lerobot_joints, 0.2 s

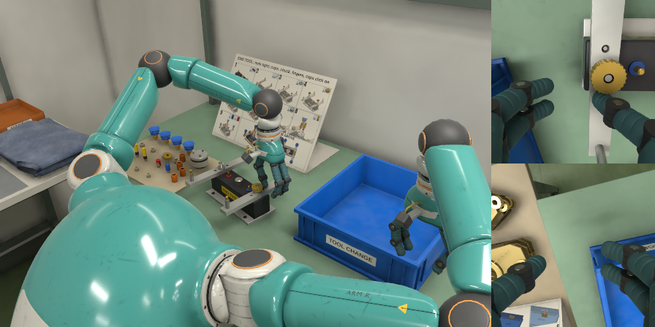R joints 107 111 -53 118 118 -105 -42, 368 -380 183, 0 0 -100, 15 99 0, 51, tips 0 -34 145, 12 34 147, -12 34 147. L joints 141 56 -99 107 -64 75 153, 459 61 91, 0 -2 -100, 19 98 -2, 35, tips 0 27 146, 12 -26 146, -12 -26 147. Torso joints 382. Camera -286 -602 774, 60 61 -52, 69 -72 -4
{"right_j1.pos": 107.4, "right_j2.pos": 111.4, "right_j3.pos": -53.1, "right_j4.pos": 118.1, "right_j5.pos": 117.8, "right_j6.pos": -105.4, "right_j7.pos": -42.1, "right_grip.pos": 40, "right_thumb_x.pos": 0.0, "right_thumb_y.pos": -34.0, "right_thumb_z.pos": 145.2, "right_index_x.pos": 11.5, "right_index_y.pos": 33.6, "right_index_z.pos": 146.6, "right_middle_x.pos": -11.5, "right_middle_y.pos": 33.7, "right_middle_z.pos": 146.5, "left_j1.pos": 141.3, "left_j2.pos": 55.8, "left_j3.pos": -98.7, "left_j4.pos": 106.8, "left_j5.pos": -64.4, "left_j6.pos": 75.2, "left_j7.pos": 153.2, "left_grip.pos": 28, "left_thumb_x.pos": 0.0, "left_thumb_y.pos": 26.6, "left_thumb_z.pos": 146.1, "left_index_x.pos": 11.5, "left_index_y.pos": -25.7, "left_index_z.pos": 146.4, "left_middle_x.pos": -11.5, "left_middle_y.pos": -25.6, "left_middle_z.pos": 146.8, "t1.pos": 381.5}

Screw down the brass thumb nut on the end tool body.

{"right_j1.pos": 107.4, "right_j2.pos": 111.4, "right_j3.pos": -53.1, "right_j4.pos": 118.1, "right_j5.pos": 117.9, "right_j6.pos": -105.4, "right_j7.pos": -42.1, "right_grip.pos": 40, "right_thumb_x.pos": 0.0, "right_thumb_y.pos": -34.0, "right_thumb_z.pos": 145.0, "right_index_x.pos": 11.5, "right_index_y.pos": 33.7, "right_index_z.pos": 146.5, "right_middle_x.pos": -11.5, "right_middle_y.pos": 34.1, "right_middle_z.pos": 146.4, "left_j1.pos": 142.6, "left_j2.pos": 56.2, "left_j3.pos": -97.7, "left_j4.pos": 105.8, "left_j5.pos": -62.9, "left_j6.pos": 77.2, "left_j7.pos": 152.4, "left_grip.pos": 28, "left_thumb_x.pos": 0.0, "left_thumb_y.pos": 26.6, "left_thumb_z.pos": 145.1, "left_index_x.pos": 11.5, "left_index_y.pos": -25.9, "left_index_z.pos": 146.4, "left_middle_x.pos": -11.5, "left_middle_y.pos": -26.0, "left_middle_z.pos": 146.8, "t1.pos": 381.5}
